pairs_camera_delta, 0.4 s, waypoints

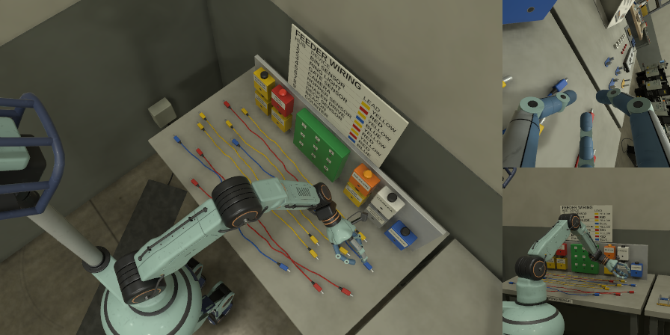R 349 292 1225, 58 80 17, -52 52 -67, 31, tips 0 -24 147, 21 12 147, -20 12 146. Base. Camera 1343, -5 -40 -92

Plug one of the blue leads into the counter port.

position x=+32 y=+14 z=+18 grip=+1 thumb thumb_x=+0 thumb_y=+0 thumb_z=+0 index index_x=+0 index_y=+0 index_z=+0 middle middle_x=+0 middle_y=+0 middle_z=+0
